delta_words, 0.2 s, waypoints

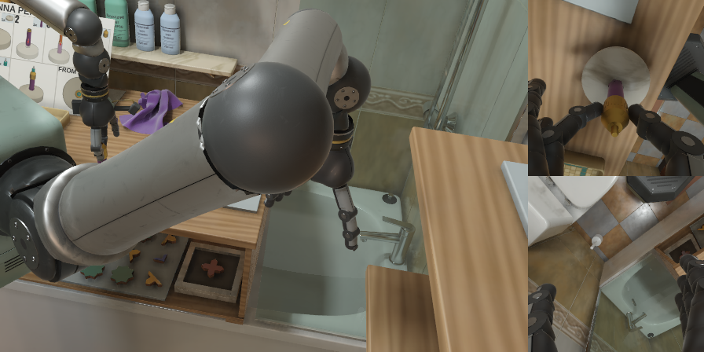R 133 537 608, 0 100 0, -74 0 67, 126, tips 0 -75 145, 23 74 147, 0 74 147, -23 74 147. L -324 739 1021, -1 100 0, 7 0 -100, 25, tips 0 22 145, 23 -79 145, 0 -21 147, -23 -78 145. Base. Camera 863, 6 61 79, 100 -10 0

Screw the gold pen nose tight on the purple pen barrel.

R right 0 tipaway 0 L left 1 up 9 tipaway 0 close 1t500500500i500500500m500500499r500500499 B500500500
